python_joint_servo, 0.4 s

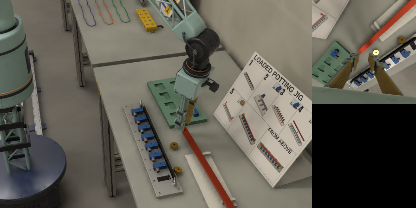R joints 47 59 73 2 56 2, 654 -659 937, -8 13 -99, -77 -64 -2, 38. Torso joints 227. Base. Camera 179 -1823 1957, 24 76 -60, 96 -29 2
arm.servo_j([0.823, 1.026, 1.281, 0.034, 0.984, 0.030])
arm.gripper.move(0.038)
torso.move(0.227)
base.move(0.000, 0.000, 0.000)

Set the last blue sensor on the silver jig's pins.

arm.servo_j([0.762, 1.032, 1.277, 0.158, 1.007, 0.465])
